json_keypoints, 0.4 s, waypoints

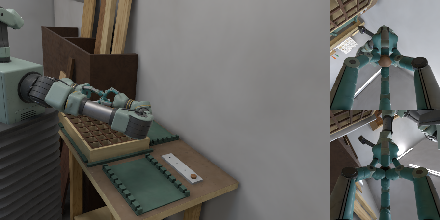R 408 -203 215, 0 100 0, -56 0 83, 2, tips 0 -9 132, 7 6 132, -7 6 132. L 407 -191 215, 0 -100 0, 100 0 8, 23, tips 0 19 147, 17 -10 146, -17 -9 146. Base. Camera -691 -1046 715, 85 38 -37, 44 -89 11
{"right": {"points": [407.8, -322.6, 215.0, 414.1, -202.6, 205.5, 401.7, -202.6, 223.7], "thumb": [0.0, -8.5, 131.8], "index": [7.2, 5.6, 131.8], "middle": [-7.4, 5.6, 132.4]}, "left": {"points": [407.4, -71.5, 215.5, 428.6, -191.5, 216.9, 385.9, -191.4, 213.5], "thumb": [0.0, 19.4, 146.7], "index": [17.3, -9.6, 146.5], "middle": [-16.8, -9.1, 146.5]}, "base": [0.0, 0.0, 0.000]}

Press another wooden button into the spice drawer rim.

{"right": {"points": [407.9, -322.7, 214.9, 413.8, -202.8, 206.2, 402.2, -202.7, 223.1], "thumb": [0.0, -6.8, 130.6], "index": [3.5, 4.3, 129.4], "middle": [-4.4, 3.9, 130.1]}, "left": {"points": [407.2, -70.5, 216.2, 421.2, -190.5, 217.0, 393.0, -190.5, 214.8], "thumb": [0.0, 11.5, 143.4], "index": [8.0, -4.1, 141.8], "middle": [-7.4, -3.7, 141.7]}}
